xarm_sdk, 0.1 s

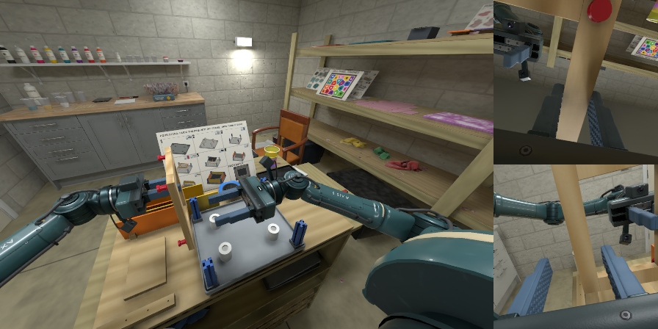R 373 -73 250, -1 100 0, 100 1 0, 56. L 502 7 249, 1 -100 0, 100 1 -1, 28. Base. Head -23 33. Camera 112 -35 535, 77 -33 -54, -39 -92 0
right.set_servo_cartesian([373.0, -72.7, 249.9, -149.4, -89.8, 59.8])
right.set_gripper_position(429)
left.set_servo_cartesian([501.9, 7.3, 249.4, -104.9, 89.6, 165.8])
left.set_gripper_position(213)
base.move(0.0, 0.0, 0.0)
head.move(-22.9, 32.8)

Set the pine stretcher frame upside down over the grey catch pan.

right.set_servo_cartesian([373.5, -66.4, 249.9, -152.1, -89.8, 62.6])
left.set_servo_cartesian([501.9, 7.3, 249.8, -95.4, 89.5, 175.3])
left.set_gripper_position(2)
base.move(-0.1, -0.1, 0.0)
